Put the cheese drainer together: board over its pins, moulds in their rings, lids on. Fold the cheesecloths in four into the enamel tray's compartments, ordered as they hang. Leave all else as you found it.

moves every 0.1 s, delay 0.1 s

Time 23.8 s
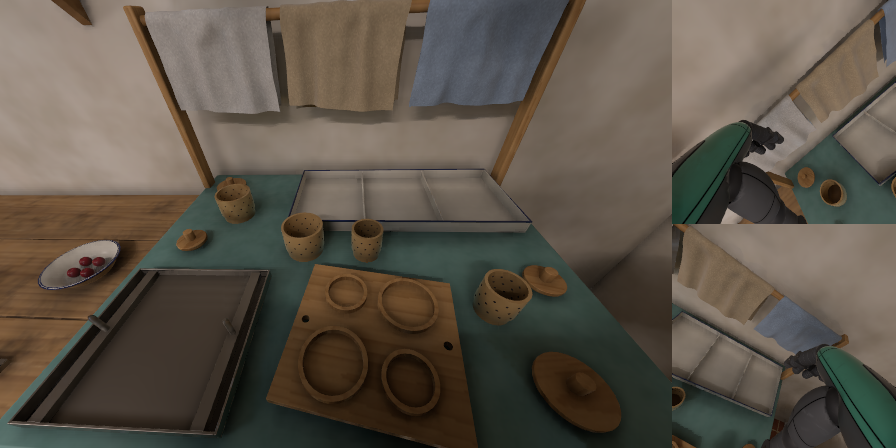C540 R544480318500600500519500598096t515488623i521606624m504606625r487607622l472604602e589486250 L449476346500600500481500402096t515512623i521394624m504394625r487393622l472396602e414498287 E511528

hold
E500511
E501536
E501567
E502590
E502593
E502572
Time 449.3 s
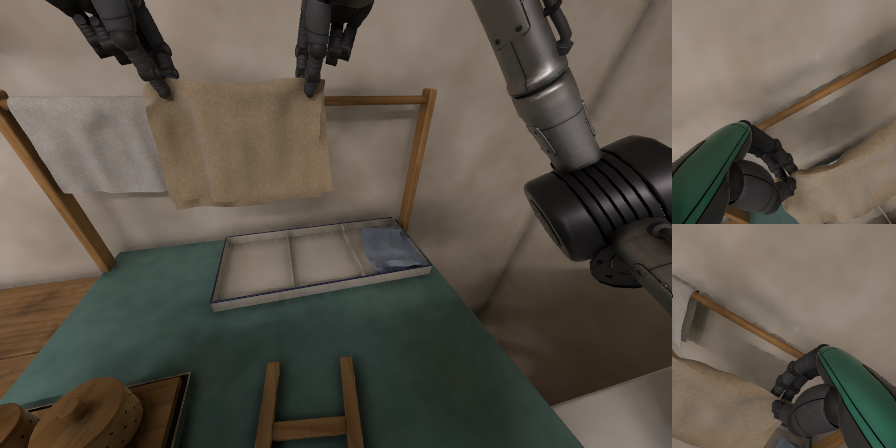C533 R491506344478596517478478595000t515541623i523556625m506556625r489543556l478542551e564527300 L446506334518597515522511403000t515460623i524447625m506448625r490457556l478459551e389509255 E494526

R509523490494500498500e517506497 L509524491495500499500
R508528494494500498500e516509498 L509528494495500499500
R507528497494500498500e518507497 L509528496495500499500
R508529497493500498500e516509497 L509529497495500499500
R508527496493499499500 L509527496495500498500
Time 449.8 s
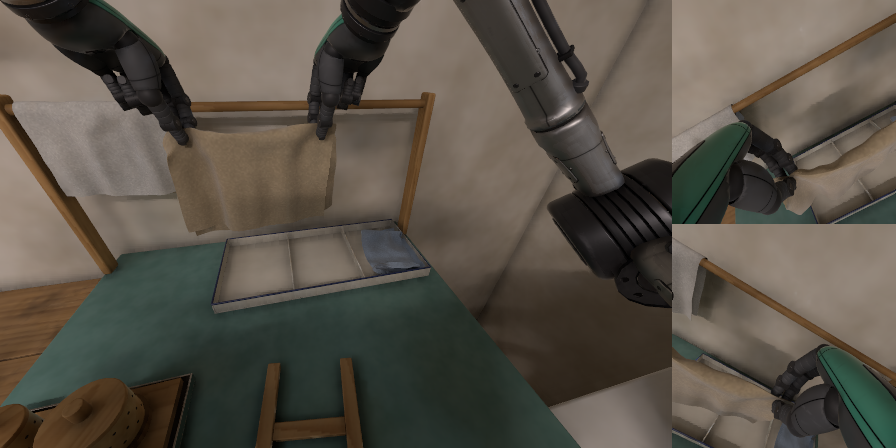C533 R495520340481598508478488597000t515541623i523556625m506556625r489543556l478542551e573532299 L451519330519598508523504403000t515460623i524447625m506448625r490457556l478459551e387513255 E494526

R507526496494499499500 L508526496495500498500
R506525497495500499500 L506524496496500499500
R505522498495500498500 L504522497497500500500
R504521499495500499500 L503521498497500499500
R503520499495500499500 L503521499497501499500
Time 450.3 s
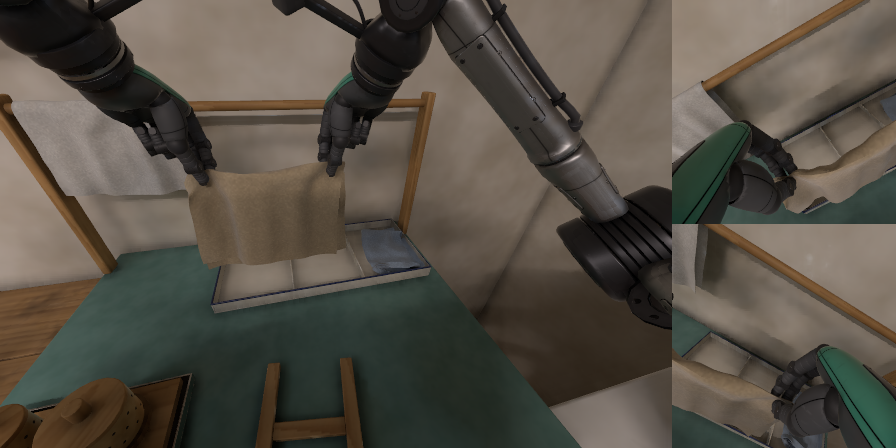C533 R498533338483598498477498597000t515541623i523556625m506556625r489543556l478542551e578538298 L454532328521598501523496403000t515460623i524447625m506448625r490457556l478459551e385517256 E494526

R502519499496500499500 L503519499497500499500
R502519499496500499500 L503519499e499502499
R503519499496500499500 L503519499498500500500
R504519499496500499500 L503518499498500500500
R504518499496500499500 L503519499497500499500
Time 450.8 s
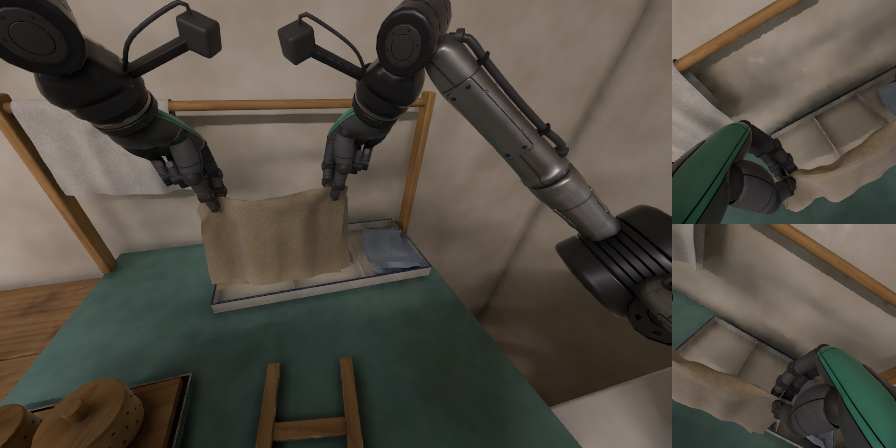C533 R500543337484598490477506597000t515541623i523556625m506556625r489543556l478542551e580543297 L456542327522598497523492403000t515460623i524447625m506448625r490457556l478459551e385519255 E494526

R503518499496500499500 L503519499
R503517499497500499500 L502518499498500499500
R503516499497500499500 L502515499498500500500
R502513499 L502512499
R501509499498500500500 L502509499499500500500
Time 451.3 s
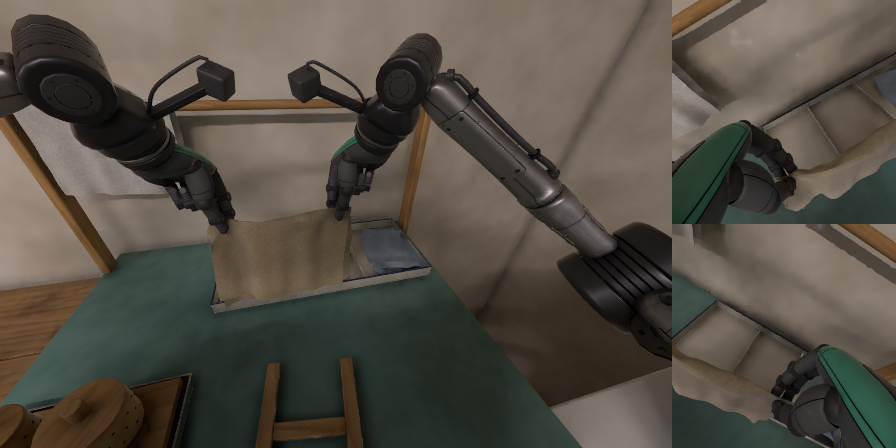C533 R502552336486598484477512597000t515541623i523556625m506556625r489543556l478542551e582548296 L457551326523597493523487403000t515460623i524447625m506448625r490457556l478459551e384523256 E494526

R501505499
L500502499
hold
hold
hold
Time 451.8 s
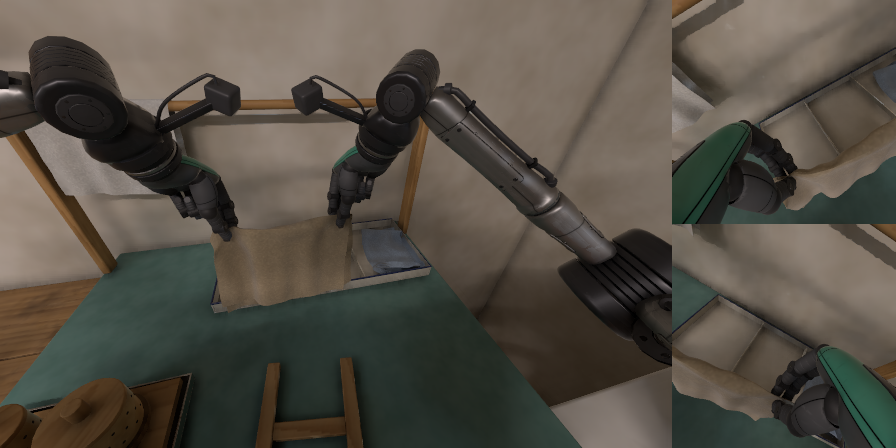C533 R502554336486597482477514596000t515541623i523556625m506556625r489543556l478542551e583549296 L457554326523597492523487404000t515460623i524447625m506448625r490457556l478459551e384523256 E494526

hold
hold
hold
hold
R500500500 L500501500
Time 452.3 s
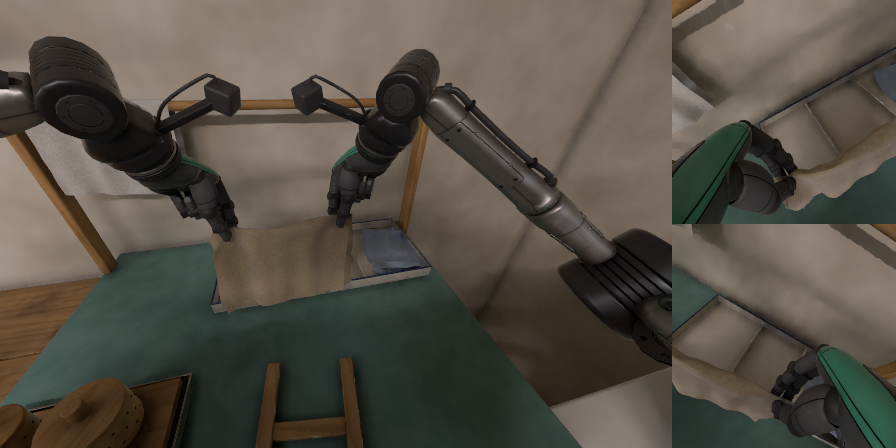C533 R502554336486597483477514596000t515541623i523556625m506556625r489543556l478542551e583549296 L457554326523597492523487404000t515460623i524447625m506448625r490457556l478459551e384523256 E494526

R500503500 L500503500
R501506501500500499500 L500506500
R501509503e503501498 L500509501499501499500
R501511505e504502498 L500511503
R500512507 L499511507
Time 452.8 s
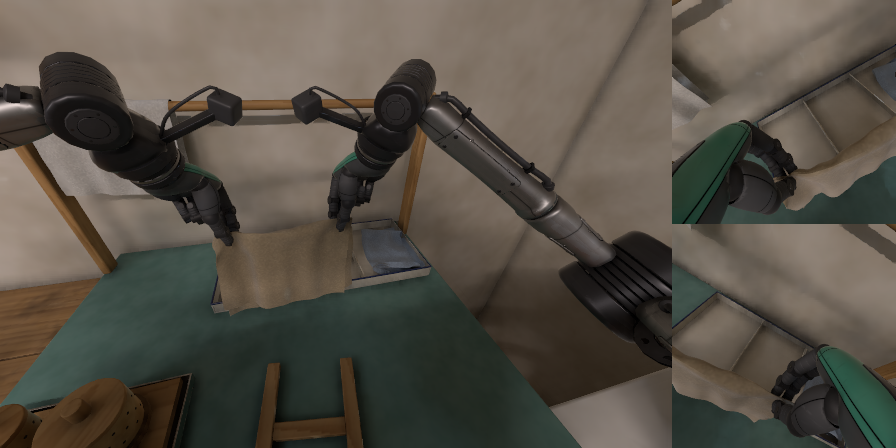C533 R502557337487598483478514596000t515541623i523556625m506556625r489543556l478542551e583550295 L457557327524597491522486403000t515460623i524447625m506448625r490457556l478459551e384525256 E494526

R499513510 L498512510
R498511513499500500500 L498510513
R498510515 L498510513499500500500
R498508515 L498509514
R498508514500500500500 L498510515
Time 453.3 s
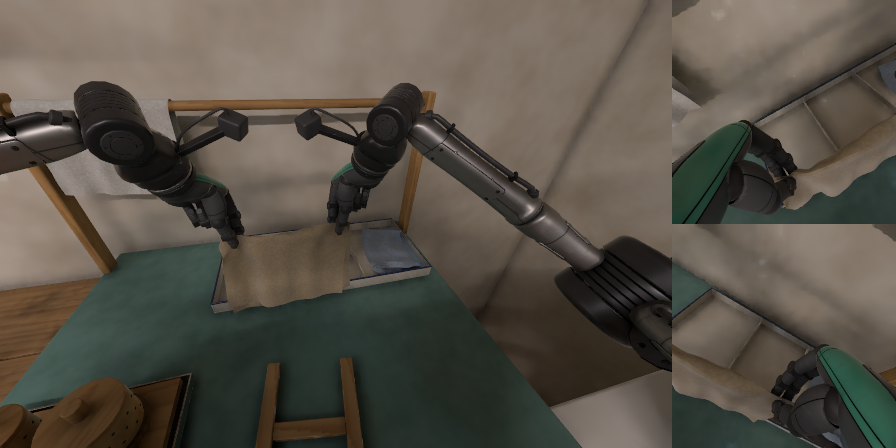C533 R502563343487597481478515596000t515541623i523556625m506556625r489543556l478542551e582552295 L457562332524597490522484404000t515460623i524447625m506448625r490457556l478459551e385526258 E494526

R497509513 L498510515
R497511513 L497510515500500500500
R497512514500500500500 L497510514e504500505
R497512514 L496510513499500499500
R497511513499500500500 L496510513
